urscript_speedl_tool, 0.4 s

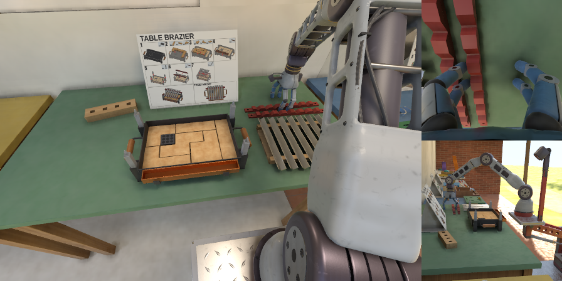R 330 488 664, -1 100 0, -13 0 99, 83, tips 18 -50 147, 18 49 147, -18 49 147, -18 -50 147. Base. Camera 503, 0 76 65, 100 0 0

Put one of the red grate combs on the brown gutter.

speedl(in_tool([0.000, -0.012, -0.001, 0.00, 0.00, -0.02]), a=5)
rq_move(101)
set_thumb([0.000, 0.000, 0.000])
set_index([0.000, -0.020, 0.000])
set_middle([0.000, -0.019, 0.000])
set_ring([0.000, 0.002, 0.000])
set_base([0.000, 0.000, 0.000])
